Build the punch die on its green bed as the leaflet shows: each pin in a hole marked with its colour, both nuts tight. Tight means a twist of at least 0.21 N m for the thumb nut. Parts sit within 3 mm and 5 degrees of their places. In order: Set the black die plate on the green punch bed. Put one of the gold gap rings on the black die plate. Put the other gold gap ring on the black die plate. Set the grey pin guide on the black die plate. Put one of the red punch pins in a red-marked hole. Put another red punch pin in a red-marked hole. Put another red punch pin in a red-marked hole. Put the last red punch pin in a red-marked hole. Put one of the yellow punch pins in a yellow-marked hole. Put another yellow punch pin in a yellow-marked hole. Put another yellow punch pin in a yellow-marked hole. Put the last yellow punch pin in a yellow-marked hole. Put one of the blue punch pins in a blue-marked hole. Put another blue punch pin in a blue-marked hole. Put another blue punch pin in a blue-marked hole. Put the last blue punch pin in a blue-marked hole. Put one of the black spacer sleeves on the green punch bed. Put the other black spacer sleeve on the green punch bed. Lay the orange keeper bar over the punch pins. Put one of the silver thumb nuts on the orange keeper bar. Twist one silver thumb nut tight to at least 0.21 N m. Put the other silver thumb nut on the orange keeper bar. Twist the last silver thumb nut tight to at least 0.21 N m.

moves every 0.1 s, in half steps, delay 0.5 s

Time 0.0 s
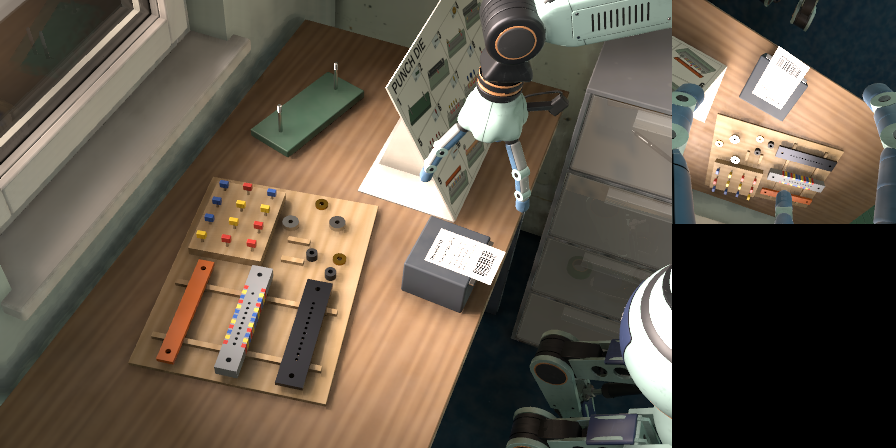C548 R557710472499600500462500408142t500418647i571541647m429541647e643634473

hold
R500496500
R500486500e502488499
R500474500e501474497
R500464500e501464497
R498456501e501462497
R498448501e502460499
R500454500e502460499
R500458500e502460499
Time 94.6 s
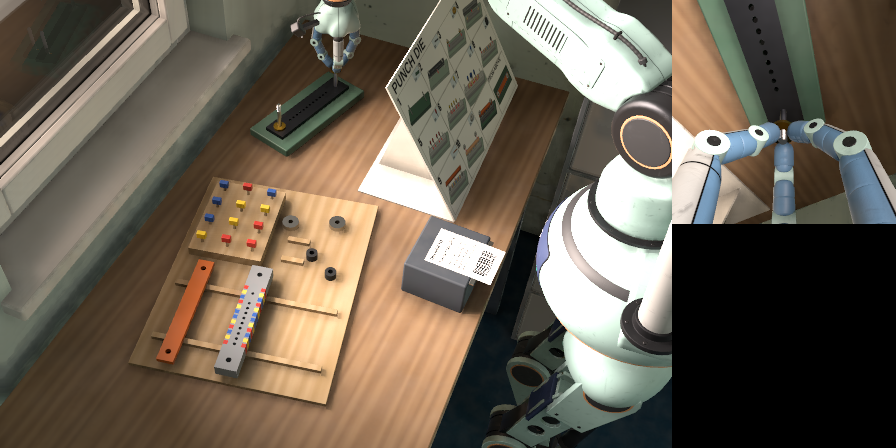C548 R503760597500600500491500600009t500487645i512506646m490506645e556662538

R500512500
R500512500
R500512500
R500512500
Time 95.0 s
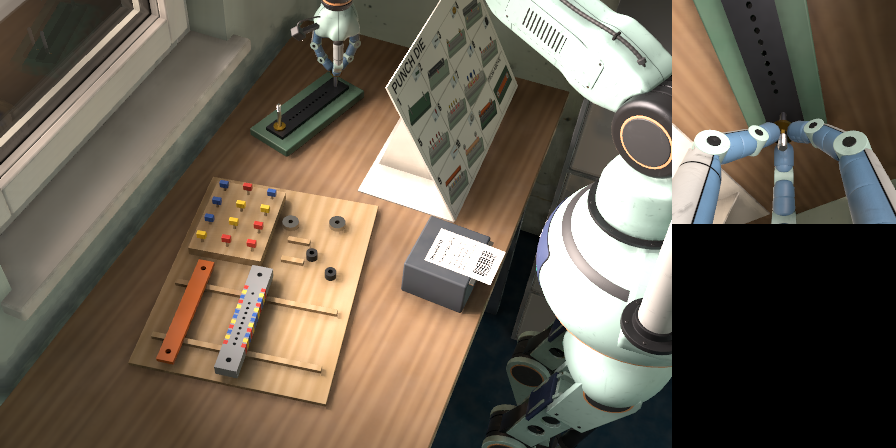C548 R503762597500600500491500600009t500487645i512506646m489506645e555664538

R500512500
R500510500
R500510500
R500512500
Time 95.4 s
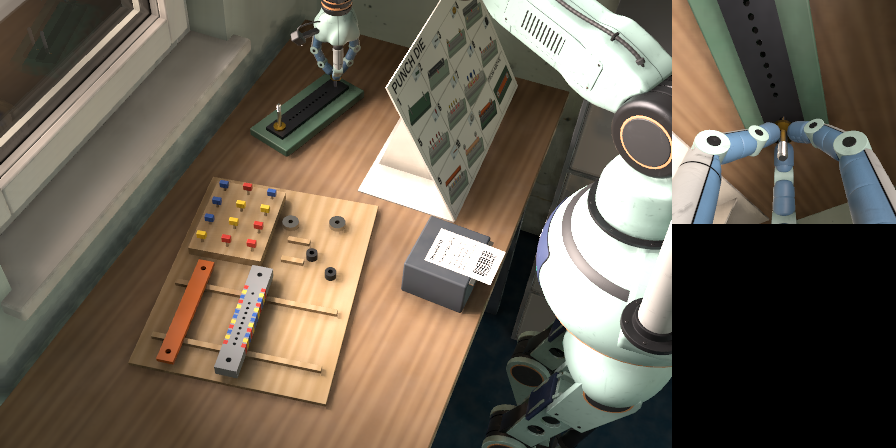C548 R503765597500600500491500600009t500487645i512506646m489506645e555665538

R500512500
R500512500
R500512500
R500510500
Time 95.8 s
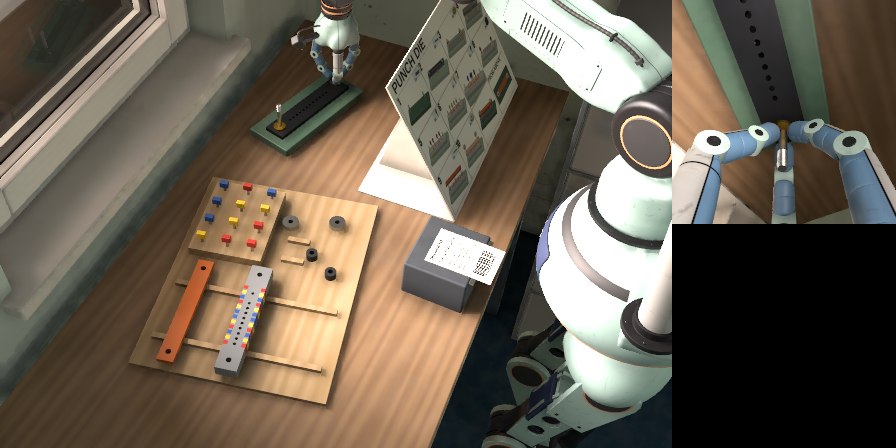C548 R503768597500600500491500600009t500487645i512506646m489506645e555667539

hold
R500500500
hold
hold
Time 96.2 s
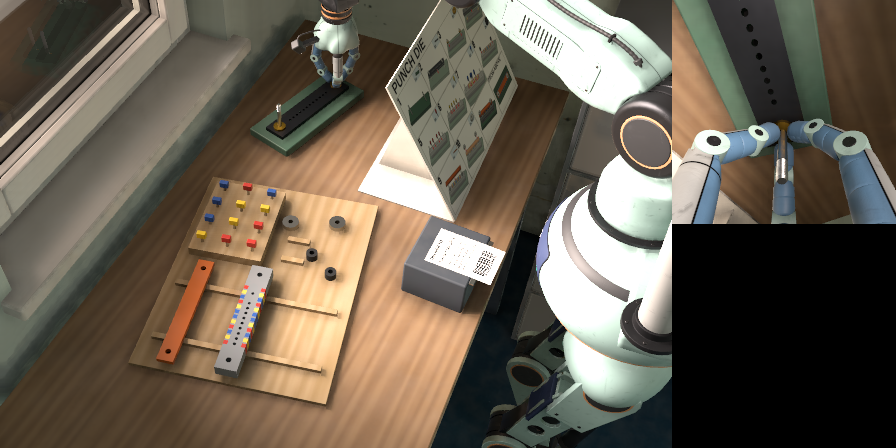C548 R502770597500600500491500600009t500487645i512506646m489506645e555669539

hold
hold
hold
Rm508496496
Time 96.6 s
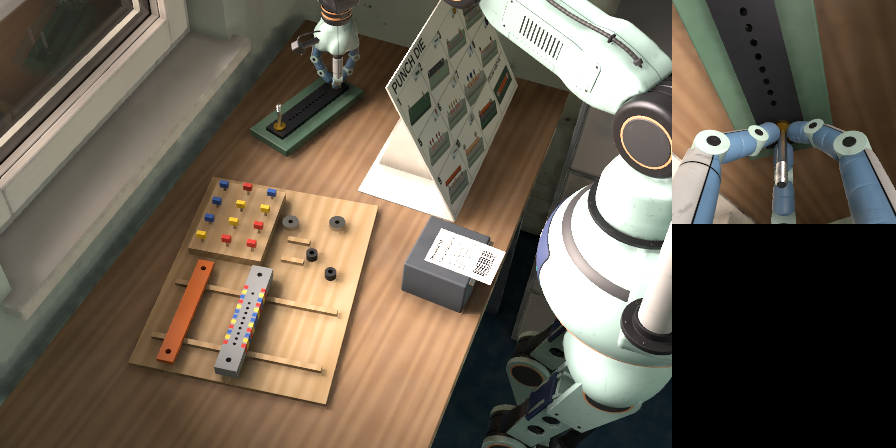C548 R502771597500600500491500600009t500487645i511506645m489506645e555670539

R500498500t500498499i499500498m501500498
Rt500485501i511508501m488508501
Rt500476502i520513502m479513502
Rt500479502i521512502m479512502
hold
Rt500496500
hold
R500496500
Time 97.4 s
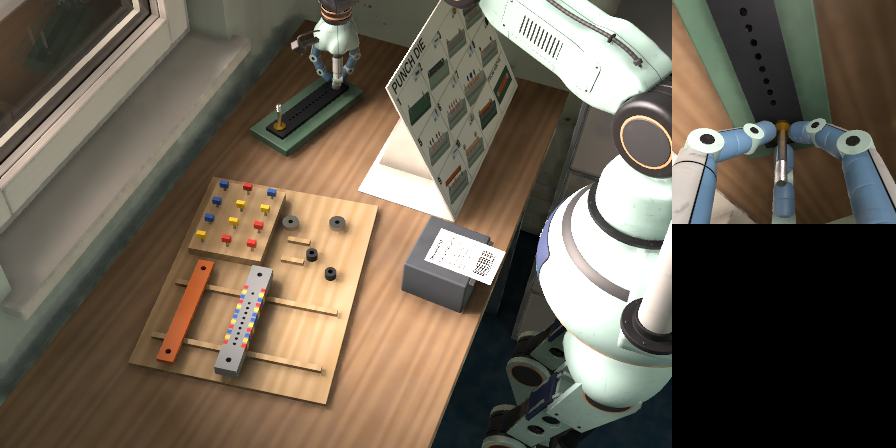C548 R502770597500600500491500600021t500479645i515509645m485509645e555669539

R500474500
R498448496
R496428484499498498500
R491424466499494498500
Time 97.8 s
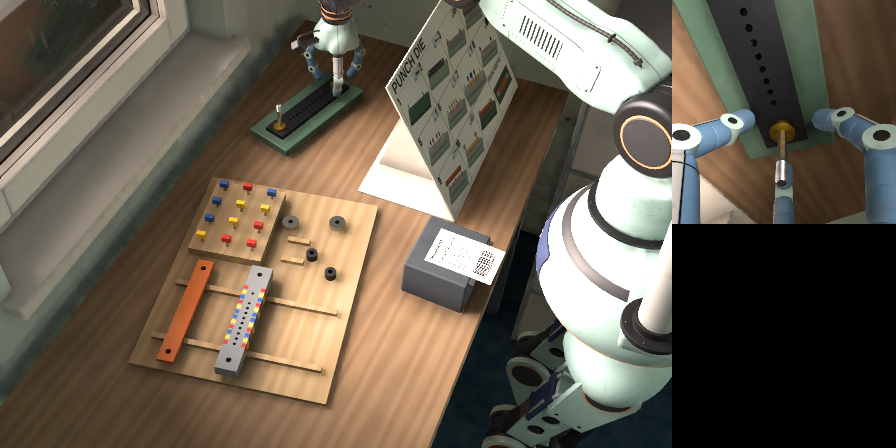C548 R502770597500600500491500600059t500462647i533518647m468519646e555669539

R481444431500486500500
R474476396500480500500
R469492378499476498500
R469496380499474498500
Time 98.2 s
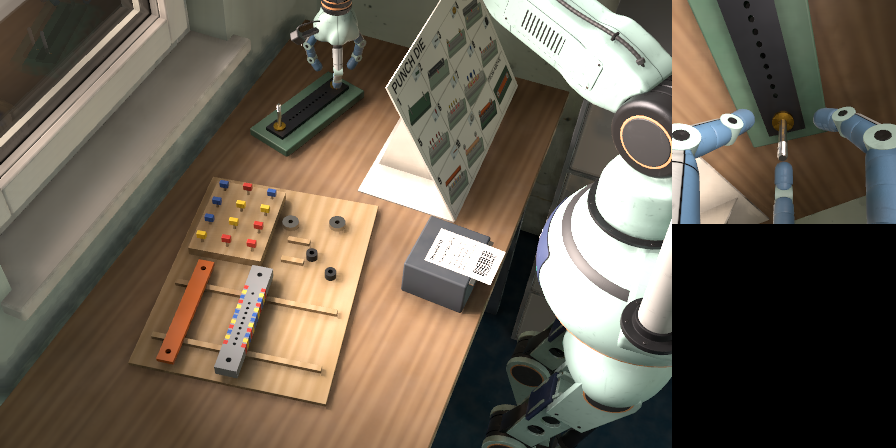C548 R502763596500600500491500600060t500462647i533519647m467519646e555665538

R469500380497472499500
R469502380498470501500
R469504378498468501500
R469504378499466498500
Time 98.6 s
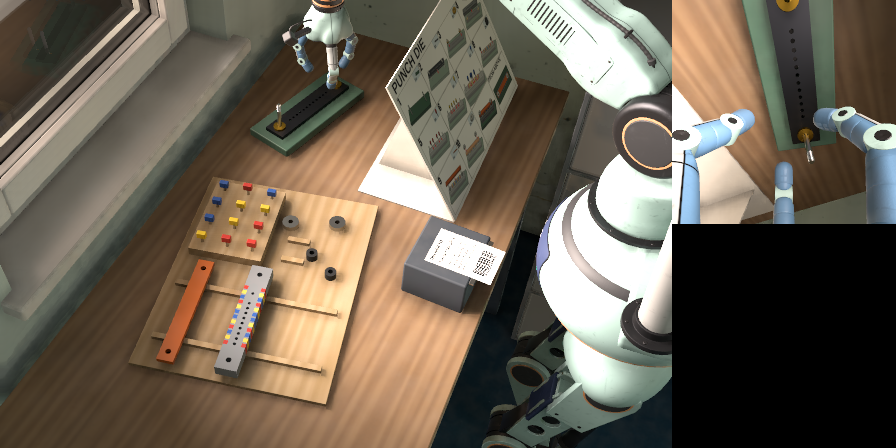C548 R498753579500600501479499598060t500462647i533519647m467519646e554649530

R468504381499466498500
R469506380498466501500
R470506382498466501500
R469508380497464499500
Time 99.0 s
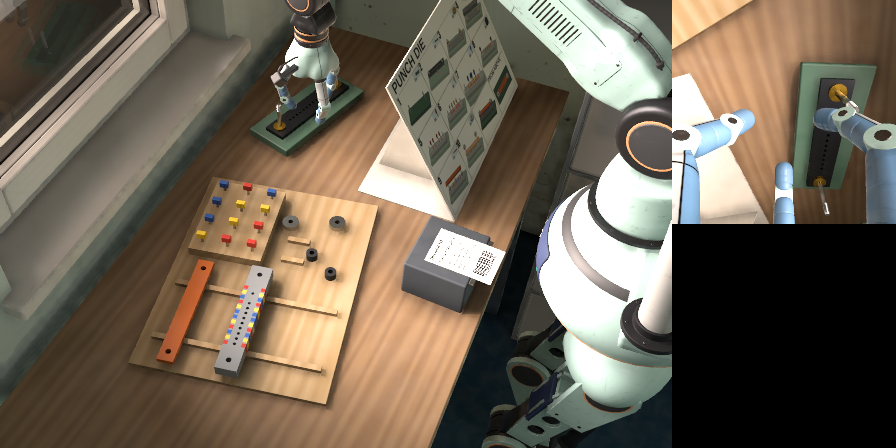C548 R491753553500600501459499591060t500462647i533519647m467519646e549639516

R469510383497466499500
R468510381498466501500
R469510378500466500500
R471512384500468500500
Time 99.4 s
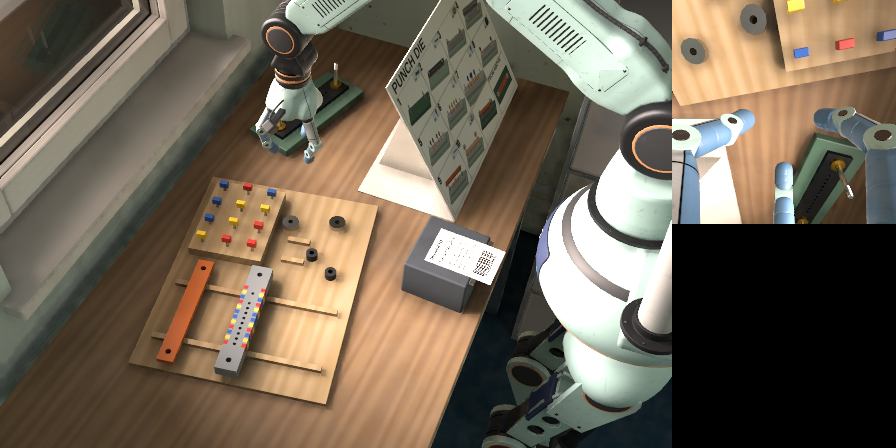C548 R485755527500600500437500578060t500462647i533519647m467519646e545635503

R469514383498468501500
R469516383497470499500
R471518384497472499500
R470520385498474501500
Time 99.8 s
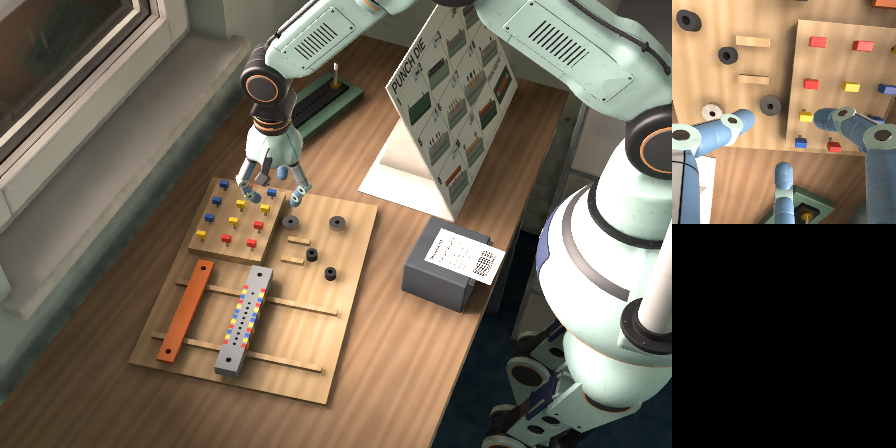C548 R478756501500600500419500558060t500462647i533519647m467519646e541635490

R474522396498478501500
R478522412498484501500
R485524438498488501500
R490524460498492501500
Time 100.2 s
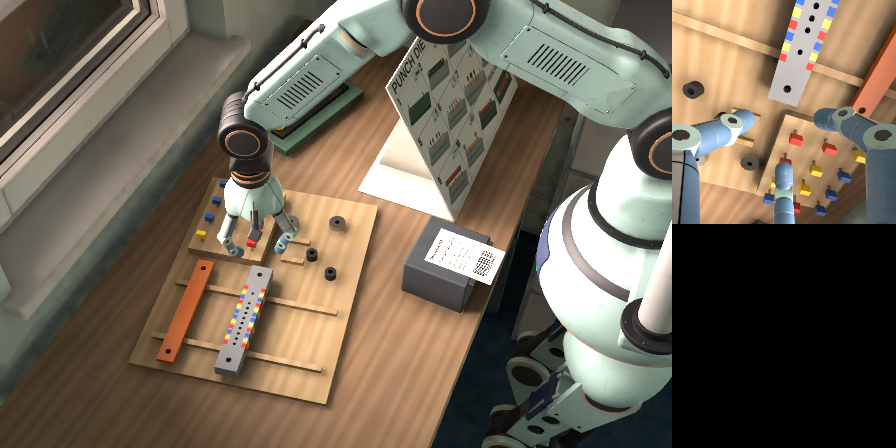C548 R472760475501600500408501538060t500462647i533519647m467519646e536639476

R495516482
R498504496
R500500500500500500500
hold
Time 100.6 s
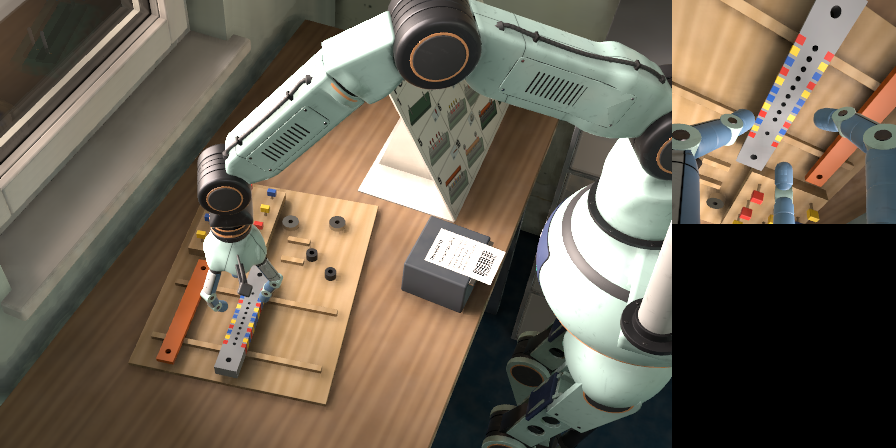C548 R467764456501600500403501525060t500462647i533519647m467519646e532646464

hold
R502512499
R504522498501500502500
R504524498
